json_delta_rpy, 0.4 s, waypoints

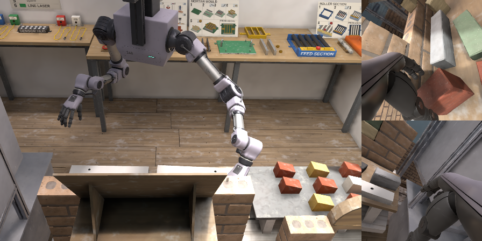R 372 -272 192, 34 0 -94, 94 0 34, 96, tips 15 -12 123, 26 105 124, 5 106 125, -16 106 122, -40 102 103. L 486 616 120, 18 23 -96, -78 62 0, 81, tips 15 1 125, 25 -94 126, 5 -95 126, -15 -94 122, -38 -93 108. Base. Camera 1484 636 1297, -75 -22 -63, -31 95 3

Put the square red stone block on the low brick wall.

{"right": {"position": {"x": 0.0, "y": -0.6, "z": 0.1}, "thumb": {"thumb_x": -0.1, "thumb_y": 0.1, "thumb_z": 0.0}, "index": {"index_x": 0.0, "index_y": -0.1, "index_z": 0.0}, "middle": {"middle_x": 0.0, "middle_y": -0.1, "middle_z": 0.0}, "ring": {"ring_x": 0.0, "ring_y": -0.1, "ring_z": 0.0}, "little": {"little_x": 0.0, "little_y": -0.1, "little_z": 0.1}}, "left": {"position": {"x": 1.8, "y": -1.3, "z": -41.6}, "rotation": {"roll": 0.4, "pitch": 0.3, "yaw": 1.5}, "grip": 0.51, "thumb": {"thumb_x": 0.0, "thumb_y": -16.4, "thumb_z": 0.0}, "index": {"index_x": -1.6, "index_y": 17.7, "index_z": 0.0}, "middle": {"middle_x": 0.0, "middle_y": 17.7, "middle_z": 0.0}, "ring": {"ring_x": 1.6, "ring_y": 17.4, "ring_z": 0.0}, "little": {"little_x": 3.5, "little_y": 15.0, "little_z": 1.3}}, "base": {"forward": 0.1, "left": 0.0, "turn_left": 0.0}}
